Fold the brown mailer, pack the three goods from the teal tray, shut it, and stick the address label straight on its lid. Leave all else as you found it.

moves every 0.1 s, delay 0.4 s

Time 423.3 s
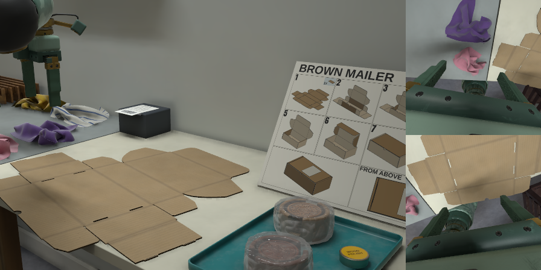C517 R421554492501600499565499424110e433510420 L374539580502600499565498424110e307493606

hold
B500497499
B501489496
B502479491
L502499497 B502470487
R501500498 B503461483
B503454480
B503449478
B504443476
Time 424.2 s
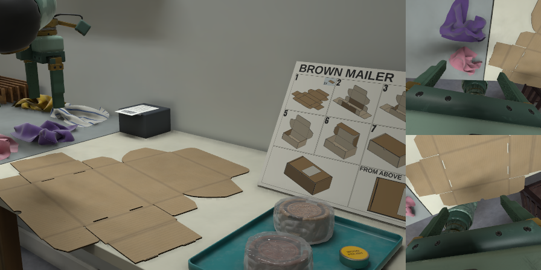C517 R426554485501600499563499423110e436510415 L380539575502600499564498423110e313493602

B504441475
B504442475
B504443476
B503448478
B503452480
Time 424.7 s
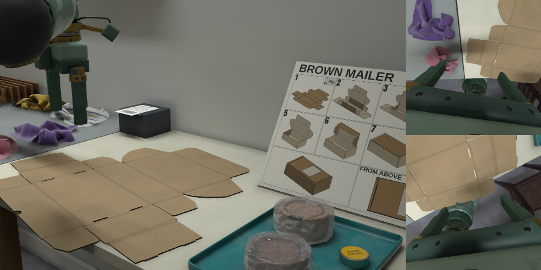C517 R445554454501600499557499418110e449510386 L407539547501600499557498418110e341493582

B503461483
B503469486
B502478491
B501489496
hold
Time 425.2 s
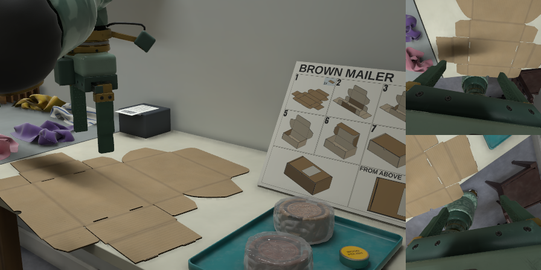C517 R462554420500600499550499413110e461510351 L433539517501600499550499413110e370493556

hold
hold
hold
hold
hold
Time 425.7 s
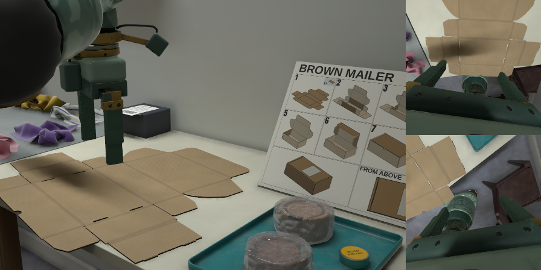C517 R466554412501600499548499412110e464510339 L439539508501600499548498412110e380493547

hold
hold
hold
hold
R498500501501501501500
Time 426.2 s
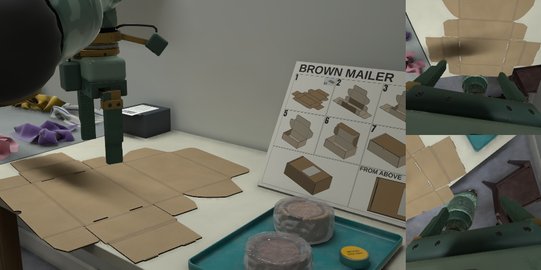C517 R466554412501600499548499412110e464510340 L439539509501600499548498412110e379493547

R496501503501502502500
R494501505502503503500
R492502507503505505500e500500500
R489503508504507506500
R486502510504509508500e501501501
R484502513505510510500
R482501515505512512500e501502501
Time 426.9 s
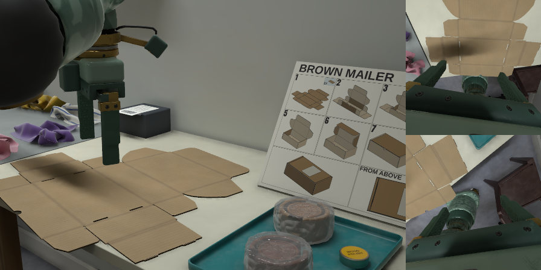C517 R465555414497600502544503410110e464511340 L439539509501600499548498412110e379492547

R479500517505515514500e500500500
R477498519505517516500
R475496521505519519500e501504501
R474494523504522522500e501502500
R474489525503524525500
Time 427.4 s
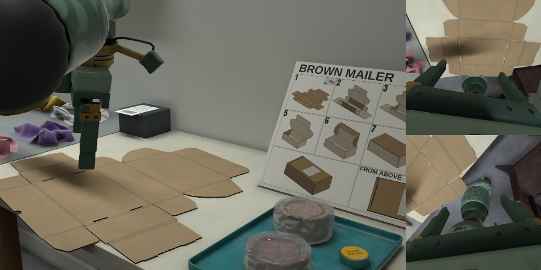C517 R456556420480597512524517404110e465512341 L439539509501600499548498412110e379492547

R474484526502525527500e501505501
R474481528500527531500e500503501
R478478530497529535500e501505502
R483474531494531538500
R490472531492532541500e501507501
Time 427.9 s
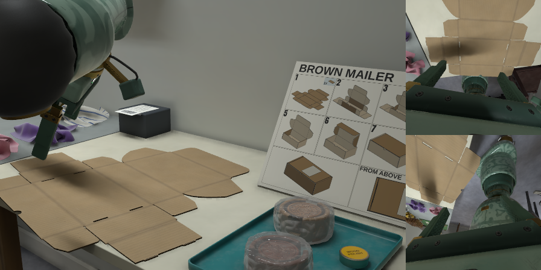C517 R443553433452582532475523406110e466514343 L439539509501600499548498412110e379493547

R497470532490532545500
R504470532488532549500e501507502
R513472532486532552500
R522477531484531553500
R530482530482530557500
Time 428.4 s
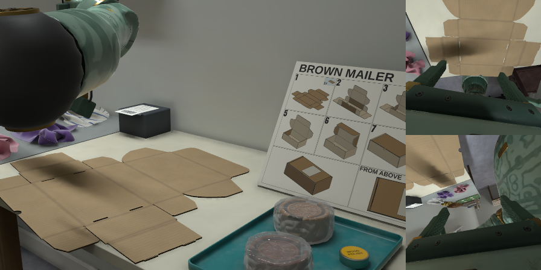C517 R434542448434550556429483432110e467516344 L439539509501600499548498412110e379493547

R536489527482529559500
R540498524482529560500
R543507522482530561500
R542515519482530561500
R536522515483529559500
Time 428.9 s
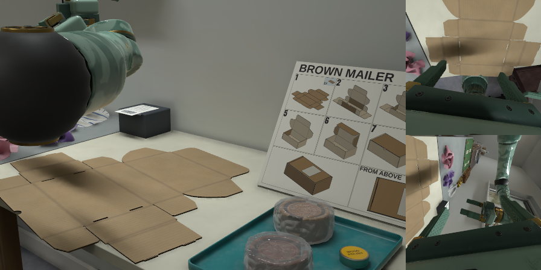C517 R444528466452507588473404493110e468521346 L439539509501600499548498412110e379493547

R527528511483528556500
R517533506482526551500
R506535502481525546500
R495536498480523541500e505504518
R487534493480521536500
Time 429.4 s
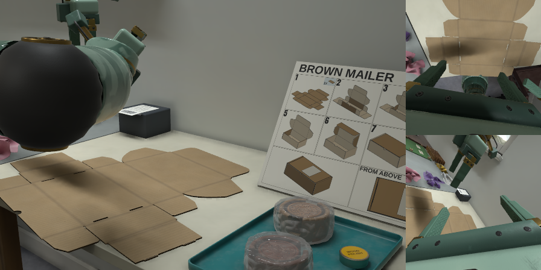C517 R465535477499512599579439508110e470523351 L439539509501600499548498412110e379493547

R480534487478519532500e504501519
R476531482477517527500e504502519
R473527479477515523500e504501518
R472523476477514520500e503499518
R472518473477512516500e502499517
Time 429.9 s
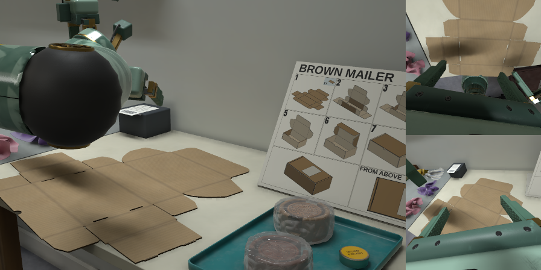C517 R465554476515554583596513474110e472525361 L439539509501600499548498412110e379493547

R473515472478510513500e502500517
R476511472479508510500e502500516
R480507473480506507500e501499515
R482504474482505504500e501499514
R484501476484504502500e501500513
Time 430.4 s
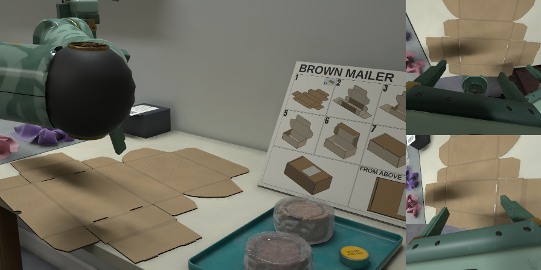C517 R452566465507585553576530443110e473525368 L439539509501600499548498412110e379492547

R487500479486503502500e501500512
R490499482488502501500e500500510
R492498484490501500500e500500509
R493497487492500499500e500499507
R495498490494500499500e500499507
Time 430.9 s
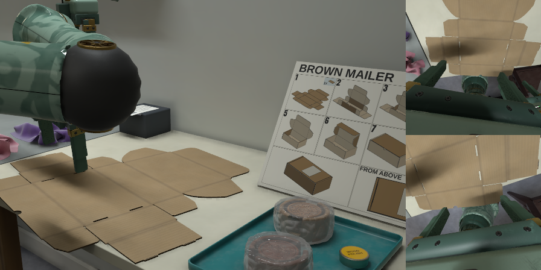C517 R440570450500598518565513425110e474525376 L439539509501600499548498412110e379493547

R497498493495500500500e500500505
R498499495496500500500
R499499497
hold
hold
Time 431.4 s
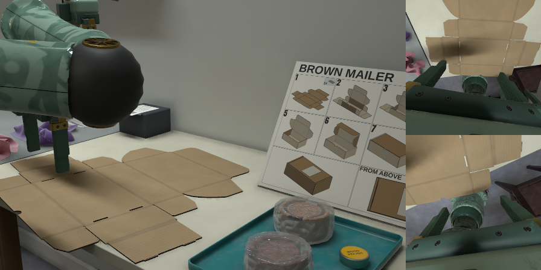C517 R437569443501600503564502423110e474525379 L439539509501600499548498412110e379493547

hold
R497505500501500500487 L499508500500499500490
R494511501503500500462e498517498 L498517501500498500470
R492518501505500501500 L499527502500497500500
R490523501506500502473 L499534503500496500480
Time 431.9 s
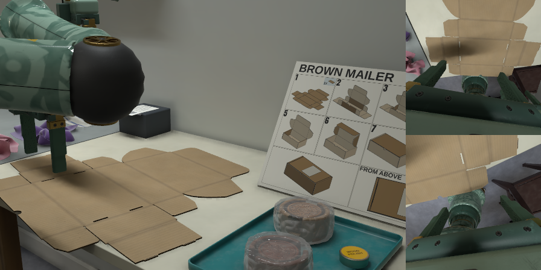C517 R436569441501600500564499423110e474525380 L439539509501600499548498412110e379493547

R487525501507501502500 L498537504500495500500
R486525501507501501475 L498537503500496499481
R486525499507500502500e488535487 L498536503500496499500
R488525498507500502477 L498535503500495500480
R489526499507501501500 L497536502500495500500
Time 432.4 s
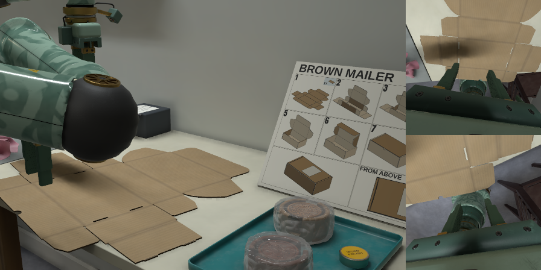C517 R432578442499600507563506423048e473535378 L439553510501600499553498415060e380499549

R491525500507501499500 L497536502500496500479
R493524502508501497500 L497537503500496500500
R497521504508501496500 L498536504500496499500
R498520505508502495500 L498537503e497527501
R498519505508503494500 L499535502
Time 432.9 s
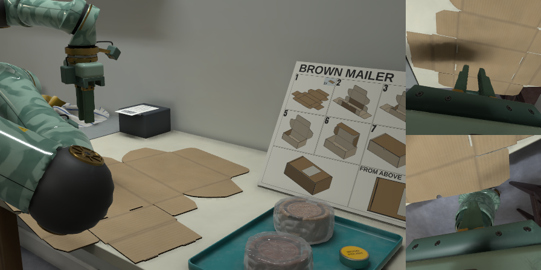C517 R426593442496598520562518424000e466553371 L437573511501600499560498420007e379511552

R498518504507502495500 L499534500
R499515503506501495500 L499530499
R499512503505501496500 L500523499
R499508502504501497500 L500516499
R499504501 L499509499
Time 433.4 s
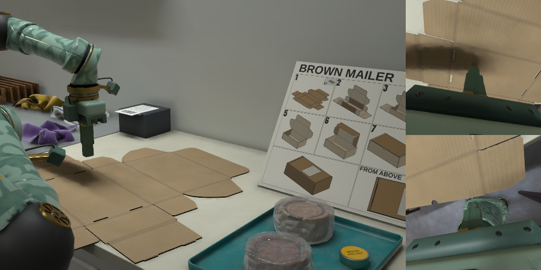C517 R424604444505594534561524425000e456566363 L437594513502600499564498423000e378525552

hold
hold
hold
hold
hold
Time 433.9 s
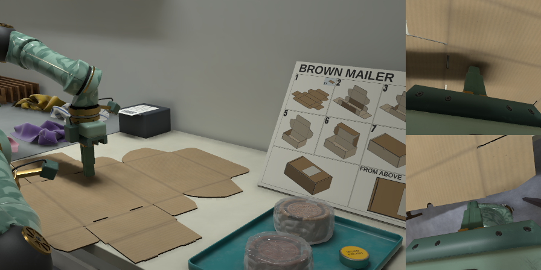C517 R424609445511591540562525425000e451570359 L437604512502600499563498423000e379532551

L500498500
hold
hold
L499500499
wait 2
L500502500
L500506499
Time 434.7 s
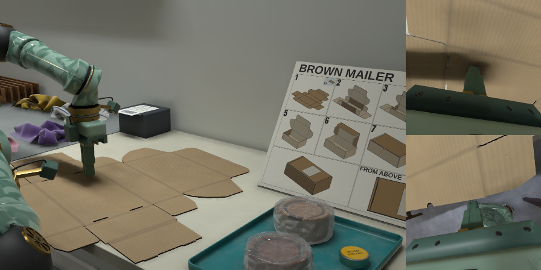C517 R424609445511591540562525425000e451570359 L437603513502600499563498423000e379531551

L500507500
L500506501
hold
hold
L500502500
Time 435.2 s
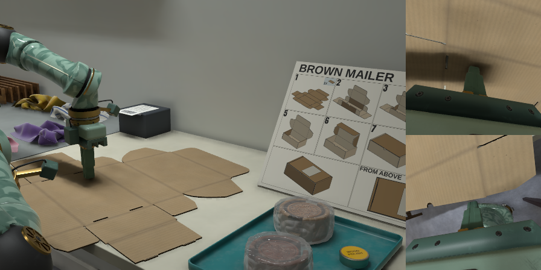C517 R424609445511591540562525425000e451570359 L437605512502600499563498423000e379532551

L500503500
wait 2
R501503502
R502507503
R503510503
R504510504
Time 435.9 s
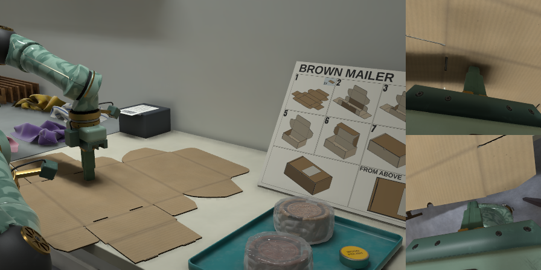C517 R423609445511591540562525425000e451570359 L437606512502600499563498423000e379533551

R505505505
R505497505
R503490503
R501485501
R501483501
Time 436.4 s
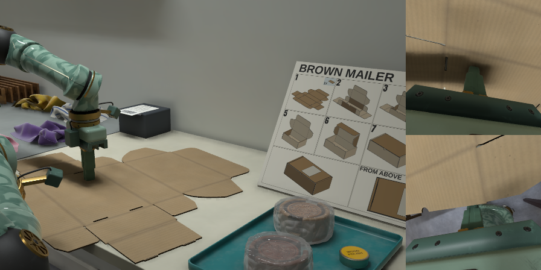C517 R425613447511591540561525425000e451571359 L437606512502600499563498423000e379533551

R502483502
R503483503
R504483504
R505484505
R506485506
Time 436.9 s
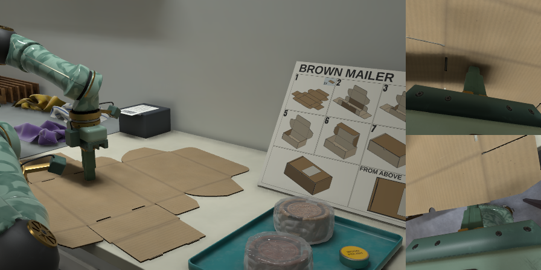C517 R426606448511591540561525425000e453569362 L437606513502600499564498423000e379533551

R508485507
R509484508
R509485510
R509486511
R509487511
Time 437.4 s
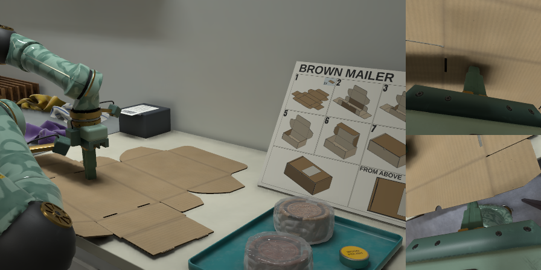C517 R429599449510591539561525425000e456566365 L437605513503600500564498423000e379533551

R509489511
R510491511
R511492512
R512495512
R513497511
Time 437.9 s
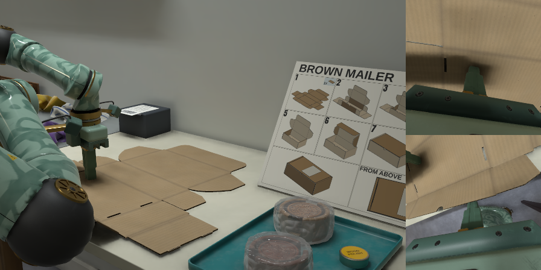C517 R433592453510591539562525425000e461561369 L437606513503600500564498423000e379533551

R513499511
R513501512
R511502511
R510502510
R507502508 L499503499
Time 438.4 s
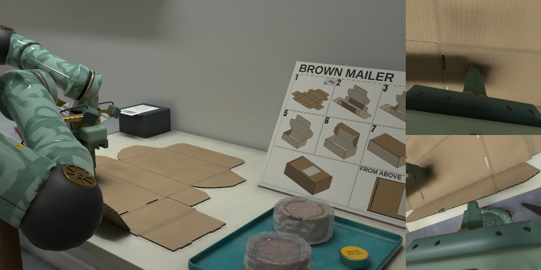C517 R439590459511591539562525425000e463559372 L437606513502600499564498423000e379533551

R506502506501501500500
hold
hold
hold
L499505499
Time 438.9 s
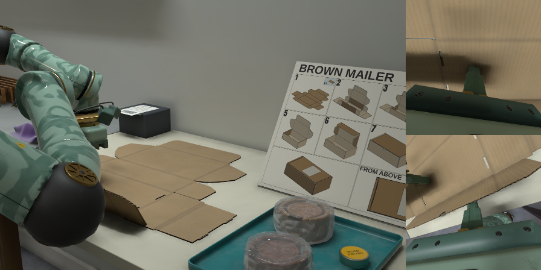C517 R445591463511591540561525425000e463559375 L437606513502600499564498423000e379533551

L499507498
L498508498
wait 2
R501500502500499500500
R502499503500498500500
R502498504500497500500
R502498505500495499500
